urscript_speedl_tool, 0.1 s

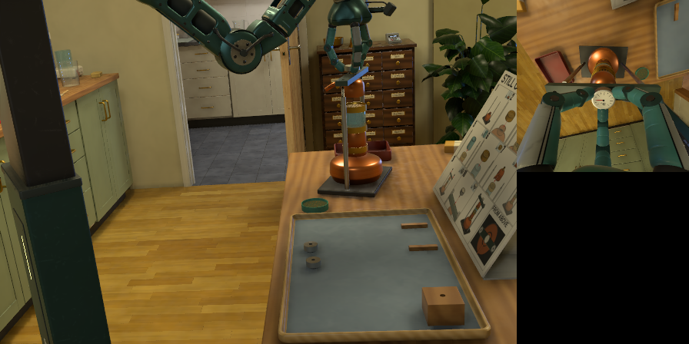R 197 197 1374, 0 100 0, -79 0 -61, 29, tips 0 -23 152, 21 12 152, -18 10 152. Base. Camera 484, -3 30 95, 100 9 0

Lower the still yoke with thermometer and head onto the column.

speedl(in_tool([0.001, -0.003, 0.015, 0.00, 0.00, 0.00]), a=5)
rq_move(230)
set_thumb([0.000, 0.000, 0.000])
set_index([0.000, 0.000, 0.000])
set_middle([0.000, 0.000, 0.000])
set_base([0.000, 0.000, 0.00])
